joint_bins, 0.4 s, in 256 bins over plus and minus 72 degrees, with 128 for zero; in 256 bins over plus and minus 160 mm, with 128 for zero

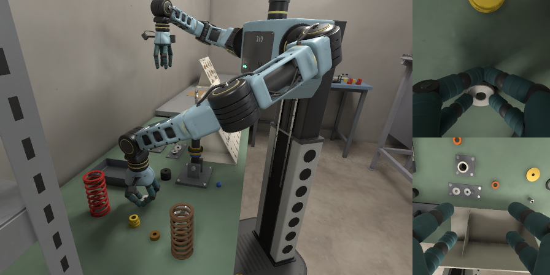R joints 122 81 -101 119 -76 106 -28, 378 -341 389, 0 0 -100, -39 -92 0, 57, tips 19 -36 131, 19 37 131, -19 37 131, -19 -37 131. L joints 66 18 -99 58 -97 62 24, 521 101 19, -3 -9 -100, 95 -32 0, 0, tips 19 7 127, 19 -3 125, -19 -17 131, -19 17 131. Torso joints 742. Base. Camera 522 731 511, -29 -87 -40, -95 30 3

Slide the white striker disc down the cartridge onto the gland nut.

128 128 128 128 128 128 128 130 128 128 128 128 128 128 128 128 128 128 128 128 130 130 128 133 128 130 130 0 128 128 128 128 128 128 128 128 128 128 128 128 128 128 128 128
